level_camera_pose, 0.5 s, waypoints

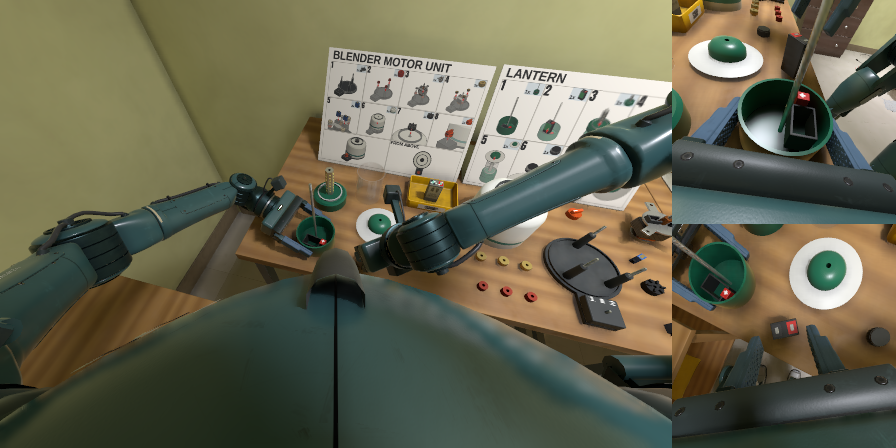R 76 459 255, -19 88 43, 92 0 40, 52. L -48 524 332, 84 38 -38, -41 0 -91, 91. Base. Head 0 55. Camera 551, 0 82 57, 100 0 0
R519615314481588543592500540052 L488631333584538462459500409091 B500500500 E500500

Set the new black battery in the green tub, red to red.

R518623317481588543592500540049 L488631333584538462459500409082
